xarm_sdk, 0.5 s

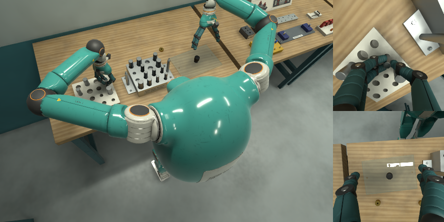R 371 -273 1047, -34 1 -94, 2 100 0, 126, tips 0 -75 146, 12 74 147, -12 74 147. L 417 275 926, 0 0 -100, -71 -70 0, 5, tips 0 12 144, 12 -11 146, -12 -11 146. Base. Camera -211 302 1771, 37 -26 -89, -43 -90 8
right.set_servo_cartesian([371.5, -273.0, 1047.1, 179.9, -20.1, 179.1])
right.set_gripper_position(850)
right.move_thumb(0.0, -74.9, 145.6)
right.move_index(11.5, 73.7, 146.7)
right.move_middle(-11.5, 73.7, 146.7)
left.set_servo_cartesian([417.0, 275.2, 925.7, 180.0, 0.1, -45.2])
left.set_gripper_position(37)
left.move_thumb(0.0, 11.6, 144.4)
left.move_index(11.5, -11.1, 145.9)
left.move_middle(-11.5, -10.9, 146.1)
base.move(0.0, 0.0, 0.0)

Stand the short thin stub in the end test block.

right.set_servo_cartesian([371.3, -273.1, 1047.3, 179.9, -20.1, 179.1])
right.move_middle(-11.5, 73.6, 146.8)
left.set_servo_cartesian([418.3, 266.5, 968.7, 180.0, 0.1, -45.2])
left.set_gripper_position(0)
left.move_thumb(0.0, 3.9, 141.5)
left.move_index(11.5, -4.2, 143.1)
left.move_middle(-11.5, -4.1, 143.3)
